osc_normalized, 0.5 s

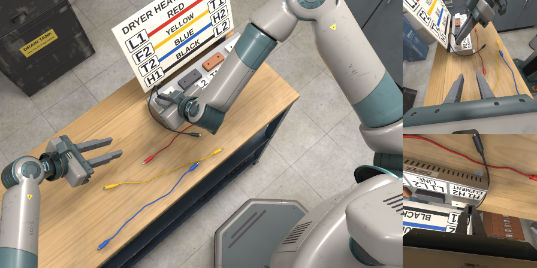R 657 17 88, 71 5 -70, -7 100 0, 11. L 629 223 105, -3 -71 -71, -100 4 0, 38. Base. Camera 248 229 1008, 25 -23 -94, -68 -73 0

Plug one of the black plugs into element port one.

[-0.002, 0.001, 0.014, 0.000, 0.000, 0.000, 1.00, 0.000, 0.000, 0.000, 0.000, 0.000, 0.000, 0.41, 0.000, 0.000, 0.000]
